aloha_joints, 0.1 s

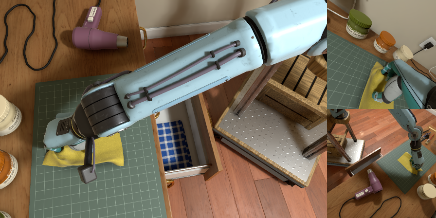R joints 26 55 -12 59 -11 33 35, 948 -527 838, 1 0 -100, 55 -84 1, 38, tips 15 10 124, 15 84 125, 6 43 74, -10 40 66, -22 39 59. Torso joints 481. Camera 973 -278 1425, -37 -21 -90, -57 82 5
[0.449, 0.952, -0.208, 1.033, -0.200, 0.582, 0.608, 0.40, 0.015, 0.010, 0.124, 0.015, 0.084, 0.125, 0.006, 0.043, 0.074, -0.010, 0.040, 0.066, -0.022, 0.039, 0.059, 0.481]

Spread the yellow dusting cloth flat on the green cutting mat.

[0.449, 0.948, -0.207, 1.030, -0.199, 0.589, 0.605, 0.39, 0.015, 0.011, 0.124, 0.015, 0.083, 0.125, 0.006, 0.043, 0.074, -0.010, 0.040, 0.066, -0.021, 0.039, 0.059, 0.481]
